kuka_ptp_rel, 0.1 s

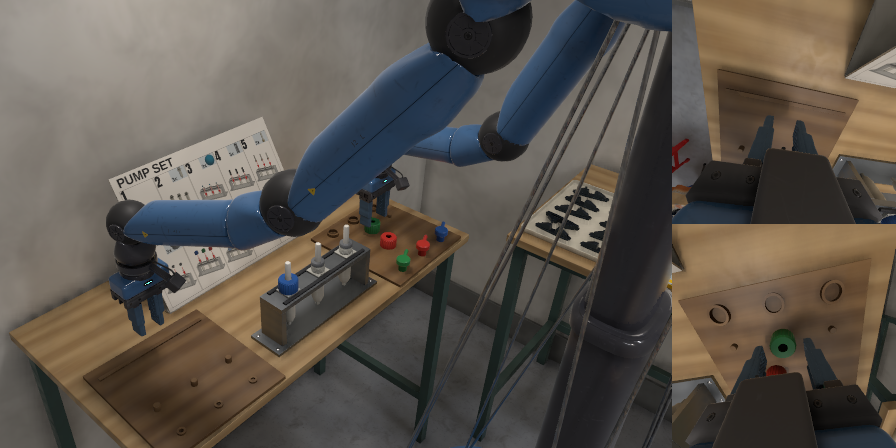R joints 1 17 62 0 -79 -1, 524 -228 851, 0 -1 -100, 0 -100 1, 54. L joints 20 32 44 0 -76 -20, 573 394 887, 0 0 -100, 0 -100 0, 30. Torso joints 845. Base. Camera -261 859 1710, 53 -64 -55, -76 -65 2

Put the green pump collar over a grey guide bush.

R: PTP_REL {A1 -0.06, A2 0.40, A3 -1.65, A4 -0.01, A5 1.23, A6 0.06}
L: PTP_REL {A1 0.00, A2 0.09, A3 -0.20, A4 0.00, A5 0.09, A6 0.00}
